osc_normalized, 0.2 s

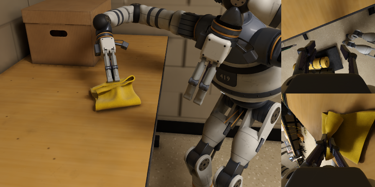R 420 -243 78, 24 65 -72, -25 -68 -69, 7. L 413 152 190, 11 -24 -97, -91 -42 0, 75. Camera 901 547 494, -54 -70 -46, -79 61 0

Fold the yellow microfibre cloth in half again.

[-0.001, -0.008, -0.006, 0.014, -0.011, 0.000, 0.91, 0.000, 0.000, 0.000, 0.000, 0.000, 0.000, -0.25]
